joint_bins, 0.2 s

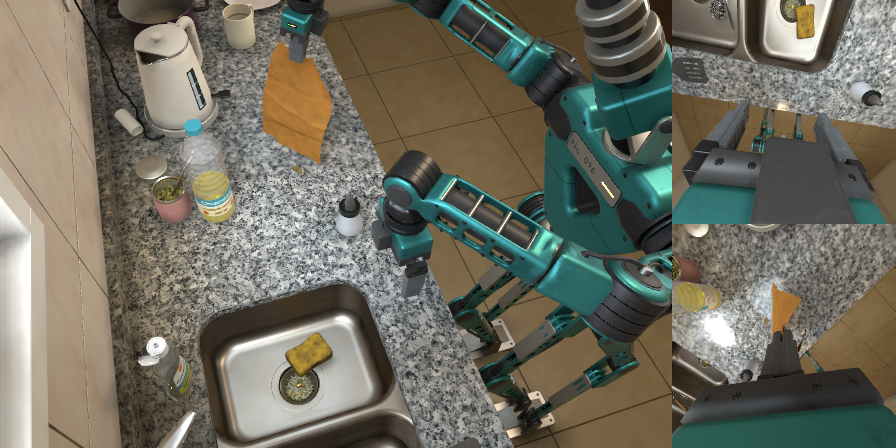R joints 120 47 -93 59 -91 110 49, 529 -421 1174, 13 -12 -98, -63 -78 1, 2. L joints 122 17 -103 70 -60 98 -129, 497 79 1136, 0 0 -100, 0 -100 0, 94. Torso joints 171. Camera 728 509 1929, -16 -55 -82, -96 29 -1

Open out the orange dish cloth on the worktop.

146 139 108 129 135 130 74 1 128 128 128 128 128 128 128 255 128
